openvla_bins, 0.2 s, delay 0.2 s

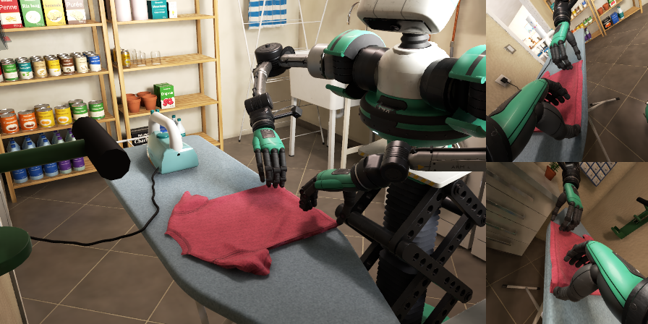R 86 46 1128, 6 99 13, 16 12 -98, 57, tips 16 8 125, 21 80 125, 4 80 125, -13 81 122, -28 83 109. L 183 108 976, -17 83 53, 74 46 -48, 57, tips 17 -9 124, 21 -80 125, 4 -81 125, -12 -81 122, -28 -83 109. Base. Camera 1388, -2 -92 -38

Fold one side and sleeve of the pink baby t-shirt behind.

128 123 124 131 126 128 139 128 128 128 128 128 128 128 128 128 128 128 128 128 128 128 124 124 120 126 131 128 141 128 128 128 128 128 128 128 129 128 128 129 128 128 128 128 128 128 128
